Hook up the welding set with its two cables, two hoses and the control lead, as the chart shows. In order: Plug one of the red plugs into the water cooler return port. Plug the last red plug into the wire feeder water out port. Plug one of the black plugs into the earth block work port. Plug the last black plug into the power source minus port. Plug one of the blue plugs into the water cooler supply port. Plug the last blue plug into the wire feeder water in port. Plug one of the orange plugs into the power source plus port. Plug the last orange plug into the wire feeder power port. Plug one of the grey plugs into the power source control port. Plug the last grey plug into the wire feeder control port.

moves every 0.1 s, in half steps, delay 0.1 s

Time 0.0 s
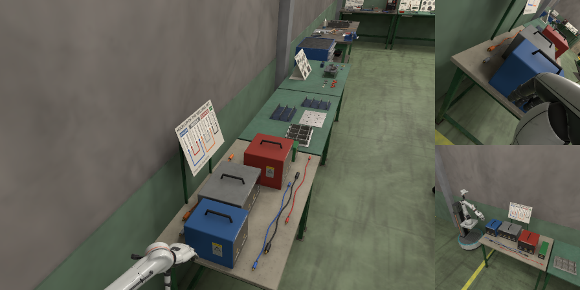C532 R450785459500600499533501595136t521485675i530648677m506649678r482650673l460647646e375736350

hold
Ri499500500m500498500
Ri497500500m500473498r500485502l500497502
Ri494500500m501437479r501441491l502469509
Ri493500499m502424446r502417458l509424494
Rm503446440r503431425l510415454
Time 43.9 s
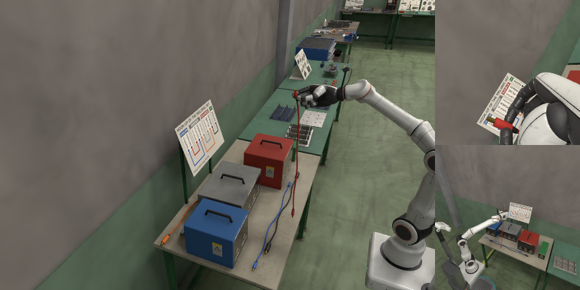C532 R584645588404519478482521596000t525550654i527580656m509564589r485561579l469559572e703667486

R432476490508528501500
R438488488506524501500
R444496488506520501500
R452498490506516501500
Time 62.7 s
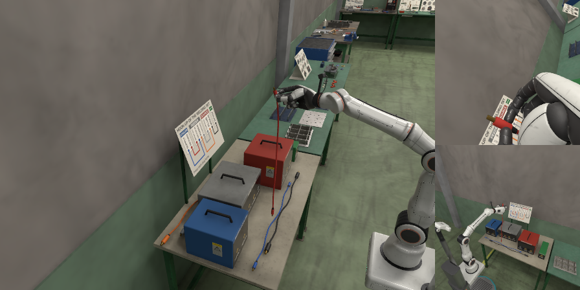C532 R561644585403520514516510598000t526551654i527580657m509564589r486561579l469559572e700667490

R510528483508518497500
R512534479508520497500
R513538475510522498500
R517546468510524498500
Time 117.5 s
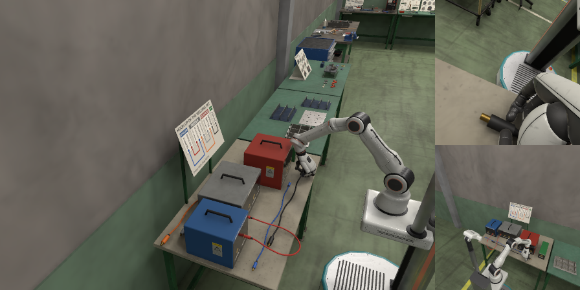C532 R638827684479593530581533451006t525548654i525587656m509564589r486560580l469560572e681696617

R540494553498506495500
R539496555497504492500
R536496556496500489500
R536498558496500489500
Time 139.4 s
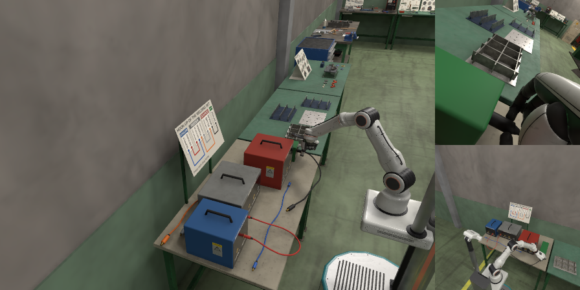C532 R647815727488599510545497589011t522543653i525586656m509564589r485561579l469560572e692691621

Rt501492502m500498510r500499506l501497507
Rt501497501m500497511r501495507l501498505
Rt501502500m499500509r500498508l501498508
Rm499500506r500501505
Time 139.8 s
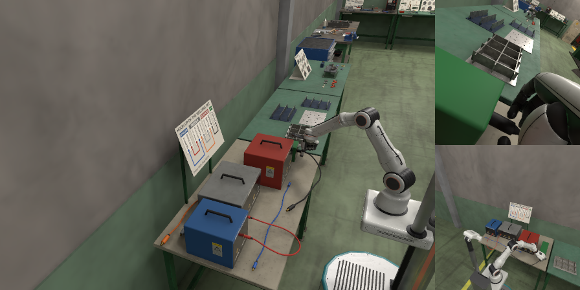C532 R647815727487599510545497589019t523537655i525594657m509561600r486557586l469557578e692691621

Rm500501504r500501505l501499505
Rr500500503
Rl501499502
Rm500500501r500499502
R503494499t500496500i499503500
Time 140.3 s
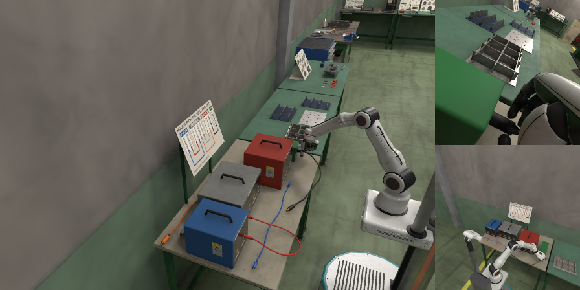C532 R647815727487599510545497589017t524540655i524594657m509562605r486558592l470556584e692691621

R504486495
R508472493
R511458485
R510446472
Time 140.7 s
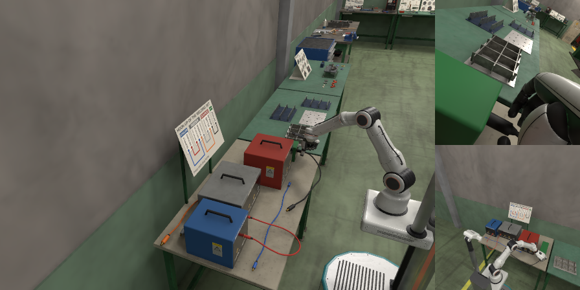C532 R648812727487599510545497589022t524536655i524597657m509562605r486557594l470555585e694689619

R503442449498494499500
R491450428497486501500
R478468411497478501500
R470486401496474498500
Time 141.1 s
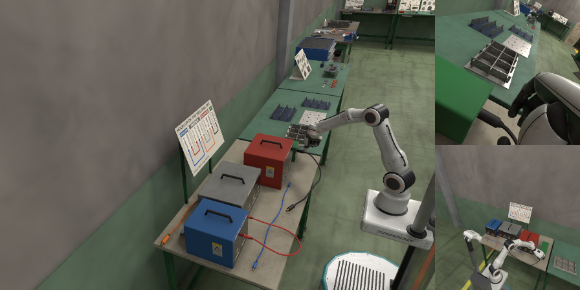C532 R648801717487599509541497591023t524536655i524597657m509562605r486557594l470555585e699681610

R465494397496472500500
R463496396496472500500
R464498399494472499500
R464498399494472499500
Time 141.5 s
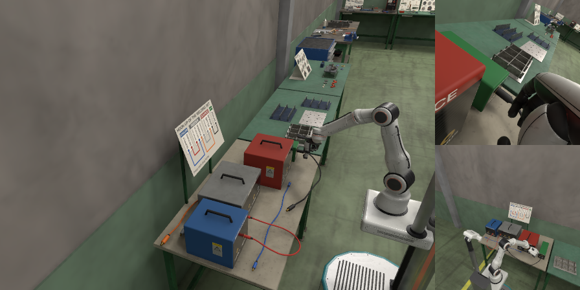C532 R641799695485599506522498597023t524536655i524597657m509562605r486557594l470555585e703674597

R464498399495472502500
R464498399495472502500
R462502398494472499500
R462504398494472499500
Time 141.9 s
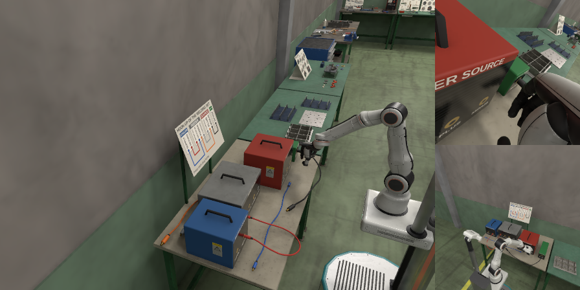C532 R632798674485599501502500600023t524536655i524597657m509562605r486557594l470555585e708671588

R463508400495472502500
R463508400495472502500
R462510398493470501500
R462510398493470501500
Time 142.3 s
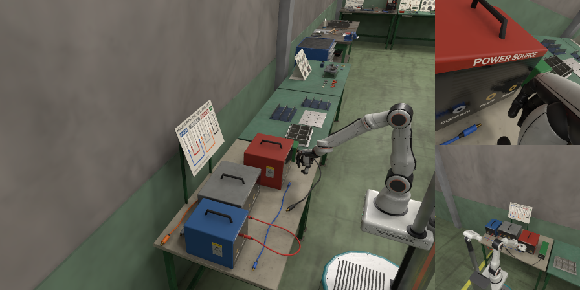C532 R624799652486599496482502598023t524536655i524597657m509562605r486557594l470555585e711669581

R464514399494472499500
R462512398496472500500
R462512398495472502500
R463516400493472501500
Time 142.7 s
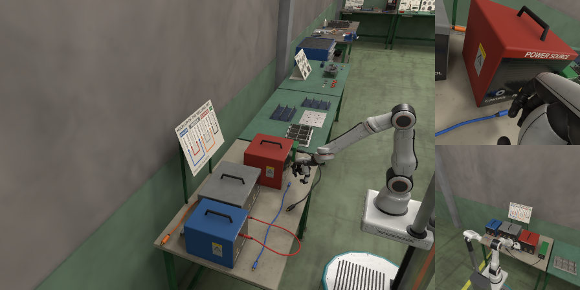C532 R616802630488599491463504593023t524536655i524597657m509562605r486557594l470555585e712668578

R464530405493472501500
R470548421496476500500
R480564443496486500500
R489566466
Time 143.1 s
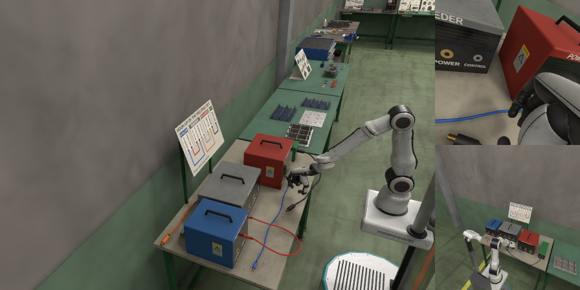C532 R608808611490599487446506584023t524536655i524597657m509562605r486557594l470555585e707669576

R497558483
R501544494
R501526498
R500510500
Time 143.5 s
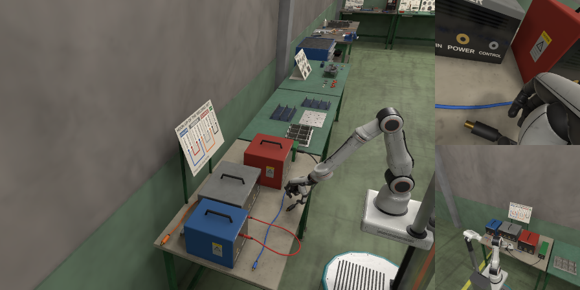C532 R607820606490598485444507583023t524536655i524597657m509562605r486557594l470555585e696673578

R502502501
hold
hold
hold
